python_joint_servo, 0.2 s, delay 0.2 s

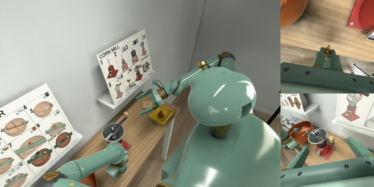R joints 117 66 -133 130 24 -12 -111, 454 -152 297, 54 70 -47, 79 -61 0, 109. L joints 92 30 -124 115 90 -70 117, 355 129 82, 0 0 -100, 11 -99 0, 17. Torso joints 393. Base. Camera 32 344 954, 49 -57 -66, -76 -65 0
right.servo_j([2.045, 1.144, -2.330, 2.267, 0.412, -0.206, -1.935])
right.gripper.move(0.109)
left.servo_j([1.603, 0.516, -2.160, 2.006, 1.573, -1.224, 2.045])
left.gripper.move(0.017)
torso.move(0.393)
base.move(0.000, 0.000, 0.000)

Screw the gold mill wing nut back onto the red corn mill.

left.servo_j([1.776, 0.555, -2.121, 2.113, 1.760, -1.297, 2.098])
left.gripper.move(0.000)
